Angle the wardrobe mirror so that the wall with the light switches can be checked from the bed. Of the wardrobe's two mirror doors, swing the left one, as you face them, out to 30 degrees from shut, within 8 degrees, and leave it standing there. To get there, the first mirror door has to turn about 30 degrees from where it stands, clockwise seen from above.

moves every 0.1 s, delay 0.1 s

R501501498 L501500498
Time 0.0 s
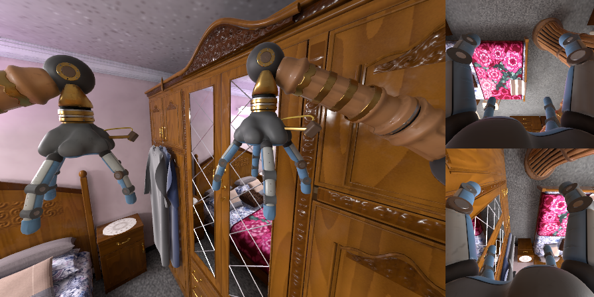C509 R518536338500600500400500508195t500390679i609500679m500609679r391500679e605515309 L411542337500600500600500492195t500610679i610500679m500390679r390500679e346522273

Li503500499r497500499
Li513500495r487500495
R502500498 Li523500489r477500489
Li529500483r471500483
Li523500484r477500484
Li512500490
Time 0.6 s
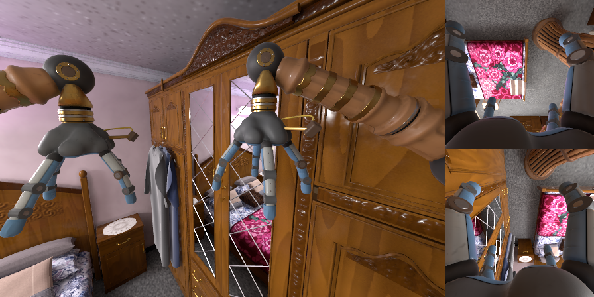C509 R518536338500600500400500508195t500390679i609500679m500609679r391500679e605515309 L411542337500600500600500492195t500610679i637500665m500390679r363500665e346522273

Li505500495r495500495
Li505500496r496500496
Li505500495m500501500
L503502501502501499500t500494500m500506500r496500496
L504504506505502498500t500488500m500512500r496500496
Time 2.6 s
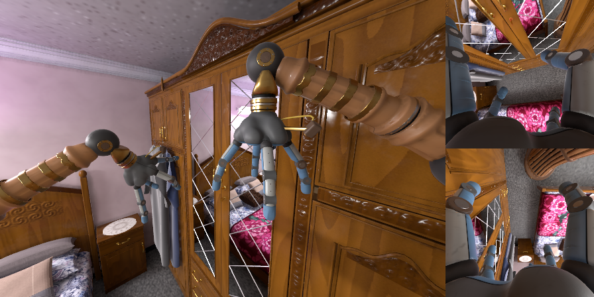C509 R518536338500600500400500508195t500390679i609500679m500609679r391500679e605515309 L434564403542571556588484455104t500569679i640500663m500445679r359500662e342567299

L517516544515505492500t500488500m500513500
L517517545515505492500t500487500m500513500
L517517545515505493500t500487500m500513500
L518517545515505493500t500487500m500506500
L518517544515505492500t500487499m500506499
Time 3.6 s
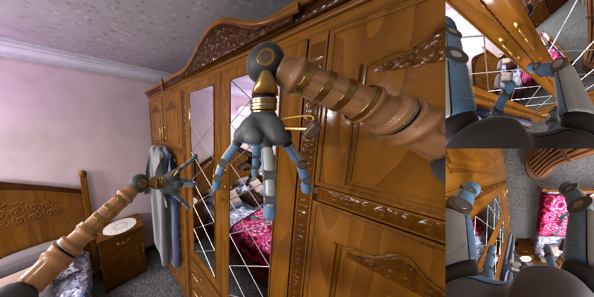C509 R518536337500600500400500508195t500390679i609500679m500609679r391500679e605515308 L454580455570522568571492430034t500532676i641500662m500478675r360500663e364609320

L519513540514505493500t500501503m500489504
L518511533512503494500r495500496
L516508525508502496500
L512504516504500497500r495500496
L509502508r496500497
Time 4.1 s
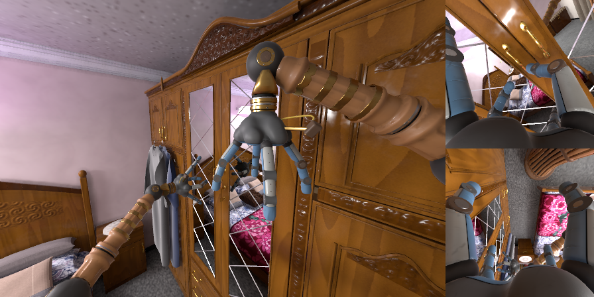C509 R518536337500600500400500508195t500390679i609500679m500609679r391500679e605515308 L463585473577501564564500423044t500532679i646500658m500468679r357500660e386620331

L505501503501499500500
hold
hold
L501500498
Lt500499500
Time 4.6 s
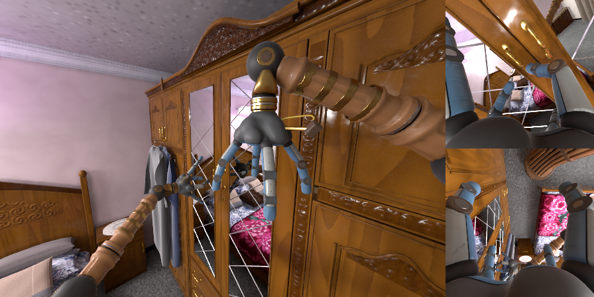C509 R518536337500600500400500508195t500390679i609500679m500609679r391500679e605515308 L465585476576500565565501424044t500532679i646500658m500468679r355500659e390620334

L507499502t500495500m500504500
L516498509500500499500t500495500
L523498515t500495500m500504500
L527499519t500495500m500505500
L525500518t500495500
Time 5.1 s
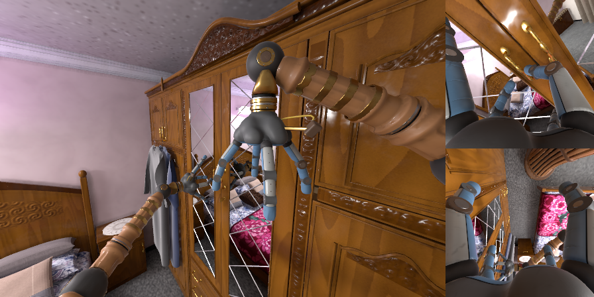C509 R518536337500600500400500508195t500390679i609500679m500609679r391500679e605515308 L472585481577499564564500423034t500526679i646500658m500472679r355500659e396617337

L521500514t500495500m500505500
L514499510t500495500m500505500
L509499505t500495500m500505500
L505499502t500495500m500505500
L502500501t500494500m500505500
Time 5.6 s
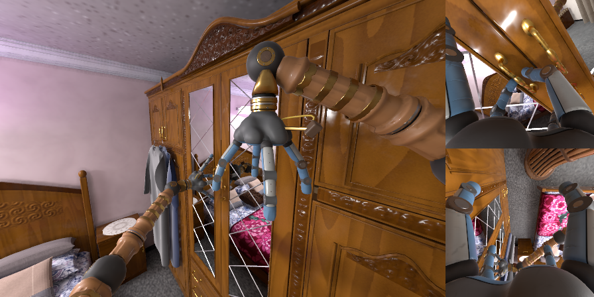C509 R518536337500600500400500508195t500390679i609500679m500609679r391500679e605515308 L481585488576500564564500424019t500518679i646500658m500479679r355500659e406611343

L501500500t500494500m500505500
Lt500494500m500506500
Lt500494500m500506500
L501500497t500494500m500506500
Lm500506499
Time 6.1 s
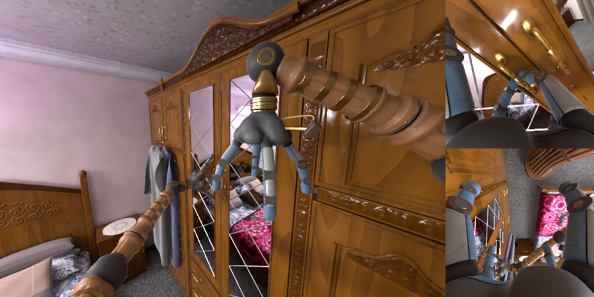C509 R518536337500600500400500508195t500390679i609500679m500609679r391500679e605515308 L481585489576499565565500424002t500509680i646500658m500487679r355500659e408611344

Lt500498499m500506499
Lt500496498m500506497
Lt500489493i497500502m500516490r502500502
Lt500481488i494500505m500526482r506500505
Lt500476484i492500506m500531477r509500507
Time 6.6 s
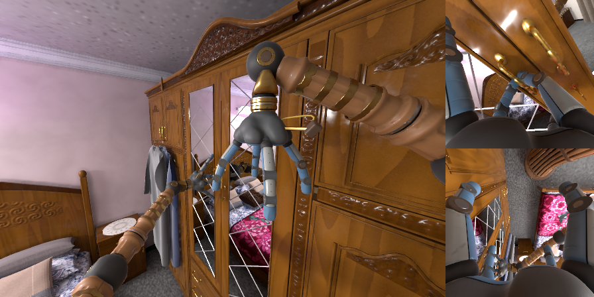C509 R518536337500600500400500508195t500390679i609500679m500609679r391500679e605515308 L481585489576500565565500424000t500506679i644500660m500492678r356500660e407611344

L498500497i492500506r509500507
L496500495500501500500i492500506r508500506
L491500493i492500505r508500505
L486500490500502500500i492500505m500526480r508500505
L480500486500504500500i492500505m500529478r508500505
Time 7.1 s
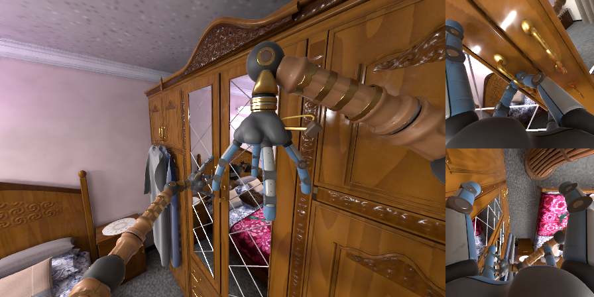C509 R518536337500600500400500508195t500390679i609500679m500609679r391500679e605515308 L479585487577500564564500423000t500503678i631500668m500495676r370500670e405612343

L474499482500505500500i492500505r508500505
L469499480500505500500i491500505
L466500480500506500500i491500504m499527479
L463500481500507500500i493500503
L461500481500507500500
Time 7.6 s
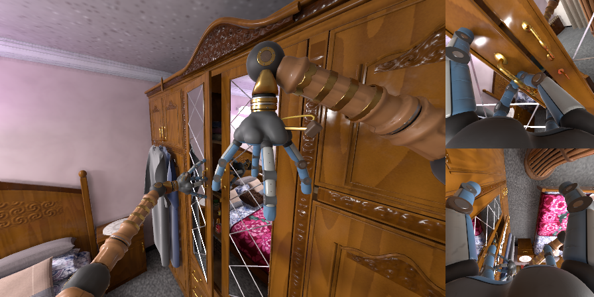C509 R518536337500600500400500508195t500390679i609500679m500609679r391500679e605515308 L464585478582500557557500418000t500505679i619500675m501494677r379500675e397614339

L461500483500507500500i498500501
L461500485500507500500t500478484
L463499486500507500500
L466500488500506500500
L470499491500505500500
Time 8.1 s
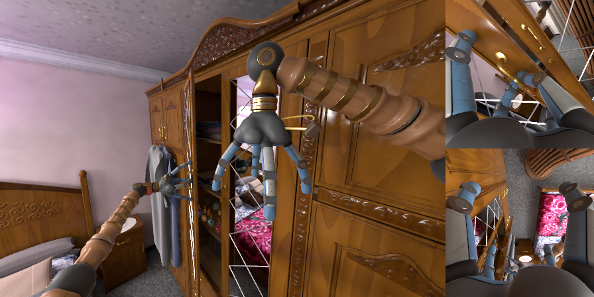C509 R518536337500600500400500508195t500390679i609500679m500609679r391500679e605515308 L440585470589499546546499411000t500506679i616500677m501494677r379500675e388610336

L475499493500505501500t500476484
L481500495500504501500
L486499495500503500500
L491499496500502500500
L496499497
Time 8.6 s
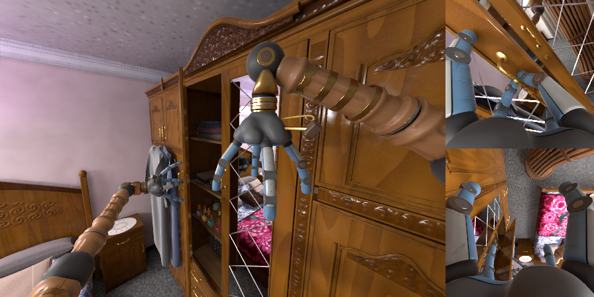C509 R518536337500600500400500508195t500390679i609500679m500609679r391500679e605515308 L430585468591499541541499409000t500507679i616500677m501494677r379500675e387603338

L500500497500501501500
L501500497
hold
hold
hold
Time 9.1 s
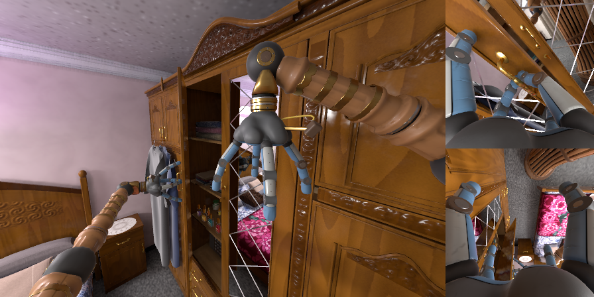C509 R518536337500600500400500508195t500390679i609500679m500609679r391500679e605515308 L429585468592500540540500408000t500507679i616500677m501494677r379500675e388600339

hold
hold
L502499495
hold
L502500495
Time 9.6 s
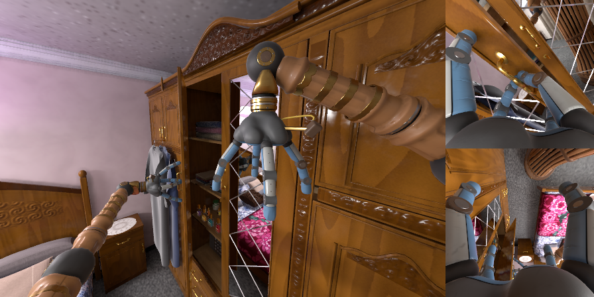C509 R518536337500600500400500508195t500390679i609500679m500609679r391500679e605515308 L429585467592500540540500408000t500506679i616500677m501494677r379500675e387601338

hold
hold
L502499497
Lt500482487i503500499m499522483r497500498
L501499496t500502496i514500493m499501494r488500492
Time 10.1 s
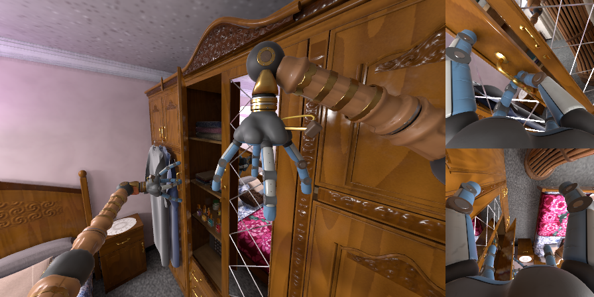C509 R518536337500600500400500508195t500390679i609500679m500609679r391500679e605515308 L429585467592500540540500408000t500506679i616500677m501493677r379500675e387601338

L500499496t500521500i522500487m499477502r481500487
L499500496t500526501m499472503
L498500496t500523502i516500489m500473504r486500489
L498500496t500520501i511500491m500486502
L494499494t500508500
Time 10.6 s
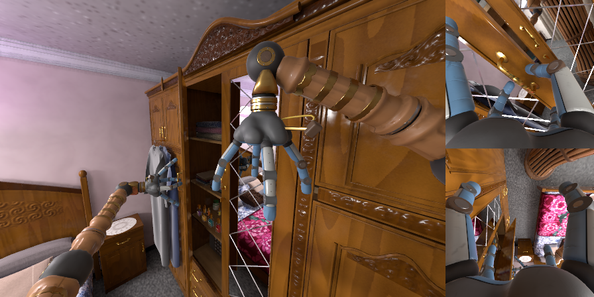C509 R518536337500600500400500508195t500390679i609500679m500609679r391500679e606515308 L428585467592500540540500408045t500532679i641500662m500467678r358500661e386601338

L488500491500499500500t500502500m500499500
L477500485500497500500
L469501478500495500500t500498500
L468500471501493500500
L473500467501493499500
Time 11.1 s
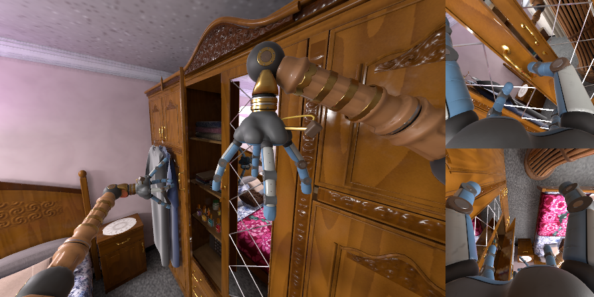C509 R518536337500600500400500508195t500390679i609500679m500609679r391500679e605515308 L414585458588501547547500412052t500536679i646500657m500464679r355500658e374613326

L479500464500493499500
L484500462500493500500
L490500466500494500500
L495499476501496499500
L499500487
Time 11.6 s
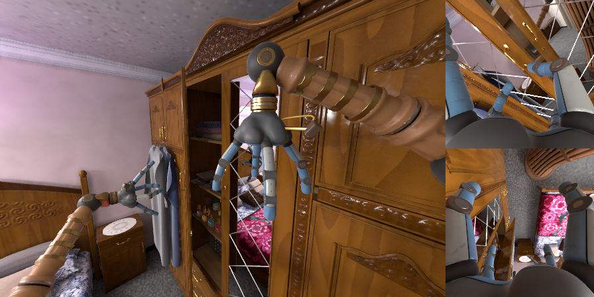C509 R519536337500600500400500508195t500390679i609500679m500609679r391500679e606515309 L406585442582500558558500418052t500536679i646500657m500464679r355500658e364628310

L501501495500500500500
hold
hold
hold
L501499497
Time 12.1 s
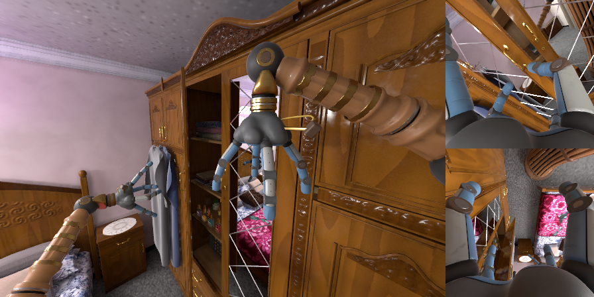C509 R518536337500600500400500508195t500390679i609500679m500609679r391500679e605515308 L405585441581500558558500419052t500536679i646500657m500464679r355500658e363631306

hold
hold
hold
hold
hold
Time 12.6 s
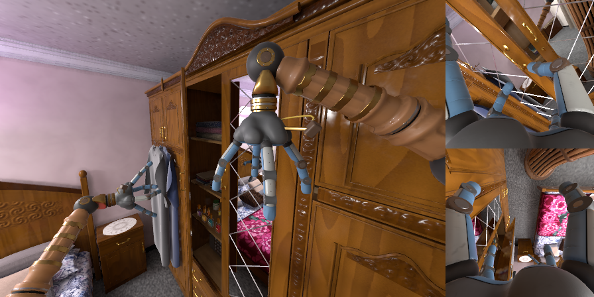C509 R518536337500600500400500508195t500390679i609500679m500609679r391500679e605515308 L405585441581500558558500419052t500536679i646500657m500464679r355500658e363631307

hold
hold
hold
hold
hold
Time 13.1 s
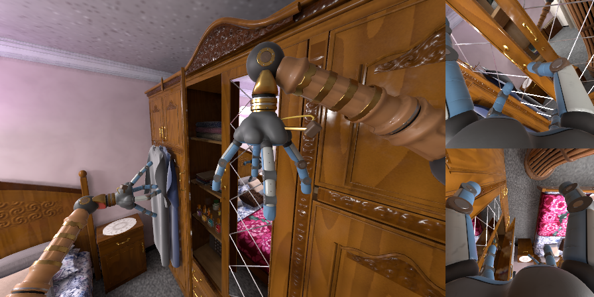C509 R518536337500600500400500508195t500390679i609500679m500609679r391500679e605515308 L405585440581500558558500419052t500536679i646500657m500464679r355500658e363631307

hold
hold
hold
hold
hold
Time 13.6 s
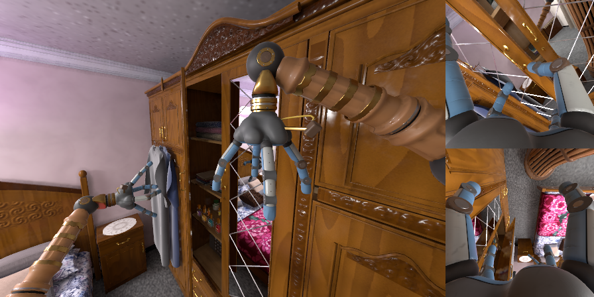C509 R518536337500600500400500508195t500390679i609500679m500609679r391500679e605515308 L405585440581500558558500419052t500536679i646500657m500464679r355500658e363631307

done
